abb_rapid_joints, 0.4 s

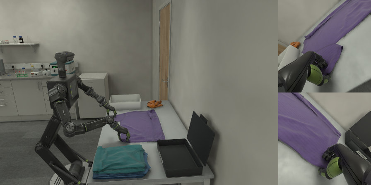R joints 27 39 -36 92 31 -58 25, 539 -249 16, 3 0 -100, 99 14 3, 33, tips 14 20 125, 21 69 125, 4 67 125, -13 67 122, -28 68 109. L joints 18 53 -53 123 11 -69 64, 394 207 16, 3 0 -100, -100 0 -3, 30, tips 15 -22 125, 21 -66 126, 4 -67 125, -12 -67 121, -28 -71 109. Torso joints 466. Base. Camera 629 -1641 852, 3 95 -30, 100 -4 -2
T_ROB_R: MoveAbsJ [27.0,38.8,-36.4,92.1,30.7,-57.9,25.3], vmax, fine, tool0;
T_ROB_R: g_MoveTo 33.3;
T_ROB_R: Set_thumb [14.4,19.8,124.9];
T_ROB_R: Set_index [21.0,68.8,125.0];
T_ROB_R: Set_middle [4.0,67.3,125.3];
T_ROB_R: Set_ring [-12.5,66.8,121.5];
T_ROB_R: Set_little [-27.6,67.7,109.0];
T_ROB_L: MoveAbsJ [18.2,52.7,-53.3,123.2,10.5,-68.6,64.4], vmax, fine, tool0;
T_ROB_L: g_MoveTo 29.5;
T_ROB_L: Set_thumb [15.0,-22.2,125.2];
T_ROB_L: Set_index [21.0,-66.4,125.8];
T_ROB_L: Set_middle [4.3,-67.0,125.5];
T_ROB_L: Set_ring [-12.2,-66.9,121.5];
T_ROB_L: Set_little [-27.6,-71.2,109.4];
Set_torso [465.8];
Set_base [0.0,0.0,0.0];

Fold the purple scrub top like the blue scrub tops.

T_ROB_R: MoveAbsJ [26.7,38.7,-36.5,91.8,30.3,-57.2,25.3], vmax, fine, tool0;
T_ROB_R: g_MoveTo 18.5;
T_ROB_R: Set_thumb [15.4,27.8,124.1];
T_ROB_R: Set_index [21.0,62.4,125.0];
T_ROB_R: Set_middle [4.0,59.4,125.2];
T_ROB_R: Set_ring [-12.5,58.6,121.6];
T_ROB_R: Set_little [-27.7,59.5,109.0];
T_ROB_L: MoveAbsJ [18.0,52.4,-53.5,122.7,10.0,-68.2,64.5], vmax, fine, tool0;
T_ROB_L: g_MoveTo 10.3;
T_ROB_L: Set_thumb [14.9,-32.7,124.4];
T_ROB_L: Set_index [21.0,-55.8,125.5];
T_ROB_L: Set_middle [4.3,-58.0,125.0];
T_ROB_L: Set_ring [-12.2,-58.8,121.5];
T_ROB_L: Set_little [-27.6,-62.8,109.5];
Set_base [0.1,0.0,0.0];
